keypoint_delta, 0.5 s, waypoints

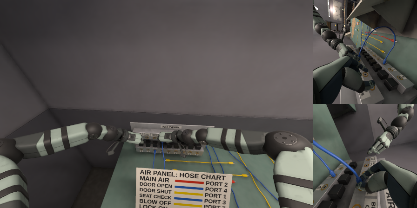R 34 557 396, -15 88 45, -97 -21 9, 7, tips 11 24 106, 15 44 105, 6 44 103, -8 36 47. L -109 541 379, 5 86 50, -99 0 10, 16, tips 12 -19 104, 13 -60 106, 5 -36 62, -9 -34 55. Base. Camera 1594, 0 58 82, 100 0 0

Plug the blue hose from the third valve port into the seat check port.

R501500509493498501508501500t500527490i502488495m498490494r500500500 L500501501505499500496499501t500499500i500500500m500500500r500500500 B500500500
